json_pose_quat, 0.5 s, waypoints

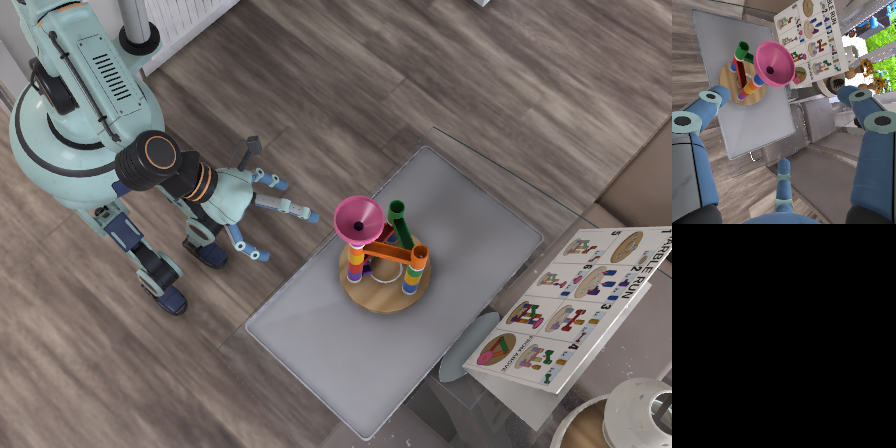R 503 -4 1172, 63 40 -67, 69 -69 22, 127, tips 0 -72 147, 62 36 147, -62 36 147. Camera 863 -337 2277, -24 31 -92, 79 61 1
{"arm": {"position": [0.503, -0.004, 1.172], "rotation": [0.054, -0.826, -0.389, -0.404], "gripper": 0.127, "thumb": [0.000, -0.072, 0.147], "index": [0.062, 0.036, 0.147], "middle": [-0.062, 0.036, 0.147]}}

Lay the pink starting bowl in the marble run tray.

{"arm": {"position": [0.588, 0.101, 1.137], "rotation": [0.011, -0.786, -0.482, -0.386], "gripper": 0.128, "index": [0.063, 0.036, 0.147], "middle": [-0.063, 0.036, 0.147]}}
